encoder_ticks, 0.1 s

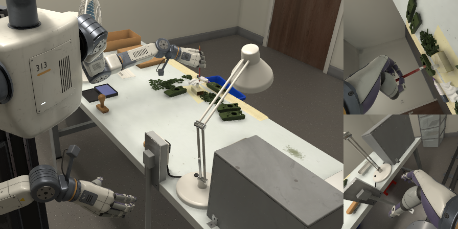R joints -18 33 -34 137 17 -44 77, 313 -5 103, -4 86 -52, 98 -8 -20, 96, tips 15 -12 123, 21 106 124, 4 106 125, -13 107 122, -28 104 102. L joints -32 36 70 75 88 -35 -120, 205 875 142, 20 88 -44, -98 20 -3, 0, tips 18 -34 107, 19 -52 108, 6 -44 67, -10 -41 60, -21 -40 55. Torso joints 698. Base. Camera 806 -723 870, -36 78 -51, 90 44 4
1842,2419,1662,3602,2244,1543,2927,96,15,-12,123,21,106,124,4,106,125,-13,107,122,-28,104,102,1679,2459,2847,2896,3044,1645,679,0,18,-34,107,19,-52,108,6,-44,67,-10,-41,60,-21,-40,55,698,0,0,2048

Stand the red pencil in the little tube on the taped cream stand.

1842,2419,1662,3602,2244,1543,2927,96,15,-12,123,21,106,124,4,106,125,-13,107,122,-28,104,102,1682,2456,2845,2896,3042,1649,670,0,18,-35,106,20,-47,105,6,-44,67,-10,-41,60,-21,-40,55,698,0,0,2048
